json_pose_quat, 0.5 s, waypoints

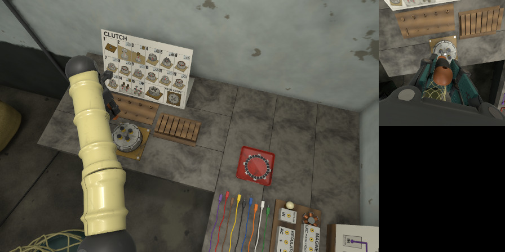R 801 -138 276, 0 -3 -100, -28 -96 2, 31. Base. Camera 543 -580 1071, 37 17 -91, 41 -91 0
{"arm": {"position": [0.801, -0.138, 0.276], "rotation": [0.013, 0.990, -0.142, 0.004], "gripper": 0.031}, "base": [0.000, 0.000, 0.000]}

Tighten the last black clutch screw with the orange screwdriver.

{"arm": {"position": [0.801, -0.137, 0.268], "rotation": [0.010, 1.000, 0.009, 0.003], "gripper": 0.000}}
